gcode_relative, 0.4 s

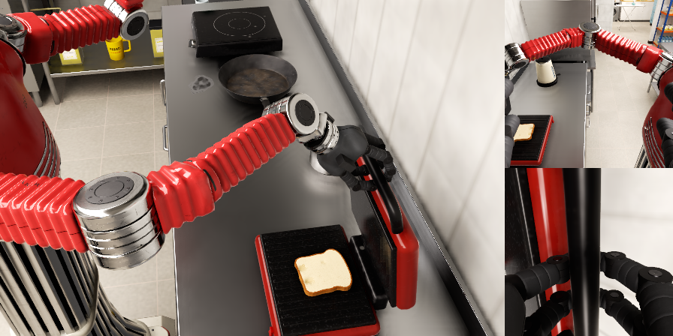R 775 -220 1260, 78 0 -63, 63 1 78, 0, tips 18 -9 144, 18 2 142, -18 3 143, -18 -7 143. L 326 169 1535, 0 -97 -24, -100 0 -3, 126, tips 18 74 147, 18 -74 147, -18 -74 147, -18 74 147. Camera 431 -860 1909, 11 72 -68, 99 -15 0

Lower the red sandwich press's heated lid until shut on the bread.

T1 G91 G1 X-90.0 Y0.1 Z-32.6 A-0.1 B3.6 C-0.1 S8.3
T1 M100 (thumb) 0.0 -17.6 7.0
T1 M100 (index) 0.0 22.6 11.8
T1 M100 (middle) 0.0 17.4 12.1
T1 M100 (ring) 0.0 -22.9 12.4
T2 G91 G1 X-0.2 Y0.0 Z-0.4
